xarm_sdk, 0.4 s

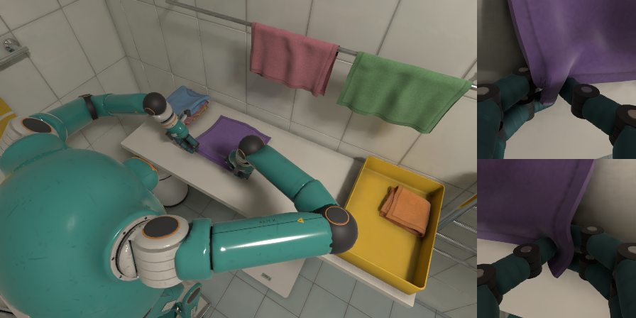R 422 -117 890, 16 37 -92, 12 -93 -35, 0, tips 0 -8 143, 12 7 144, -12 7 144. L 410 72 888, 21 -32 -92, -1 -94 33, 0, tips 0 9 144, 12 -6 145, -12 -8 146. Base. Camera -9 -459 1667, 48 37 -79, 58 -81 -2
right.set_servo_cartesian([421.6, -117.2, 889.8, -159.1, -11.3, 3.1])
right.set_gripper_position(0)
right.move_thumb(0.0, -8.4, 143.2)
right.move_index(11.5, 7.5, 144.4)
right.move_middle(-11.5, 7.0, 144.4)
left.set_servo_cartesian([409.6, 72.1, 888.5, 160.4, -11.6, 3.4])
left.set_gripper_position(0)
left.move_thumb(0.0, 9.2, 144.4)
left.move_index(11.5, -5.9, 145.1)
left.move_middle(-11.5, -7.5, 145.7)
base.move(0.0, 0.0, 0.0)

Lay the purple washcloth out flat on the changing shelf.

right.set_servo_cartesian([415.1, -119.0, 885.7, -159.8, -8.7, 3.2])
right.move_thumb(0.0, 1.1, 138.7)
right.move_index(11.5, 0.9, 141.5)
right.move_middle(-11.5, 0.7, 141.5)
left.set_servo_cartesian([402.2, 73.6, 884.4, 161.2, -9.2, 3.3])
left.move_thumb(0.0, -4.0, 138.2)
left.move_index(11.5, 1.2, 141.9)
left.move_middle(-11.5, 0.5, 142.4)
base.move(0.0, -0.1, 0.0)
